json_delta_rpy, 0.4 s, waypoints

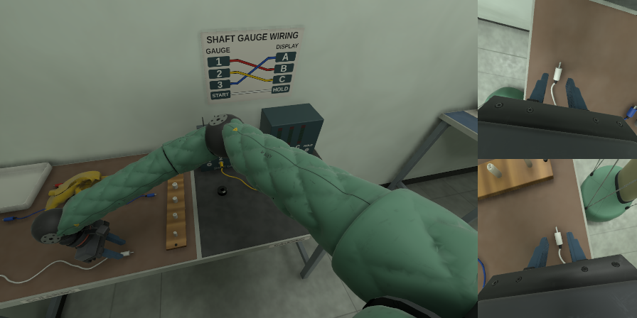R 503 306 50, -1 -42 -91, -100 0 1, 36. L 506 820 52, 0 14 -99, 100 -1 0, 35. Base. Camera 141 -6 743, 70 -16 -70, -22 -98 1

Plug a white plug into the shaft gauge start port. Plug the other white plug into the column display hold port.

{"right": {"position": {"x": -1.9, "y": -0.6, "z": -16.8}, "rotation": {"roll": -0.2, "pitch": -0.4, "yaw": 0.0}, "grip": 0.27}, "left": {"position": {"x": 1.1, "y": 1.6, "z": -18.1}, "rotation": {"roll": -0.2, "pitch": -0.2, "yaw": 0.3}, "grip": 0.36}, "base": {"forward": 0.1, "left": 0.0, "turn_left": 0.0}}
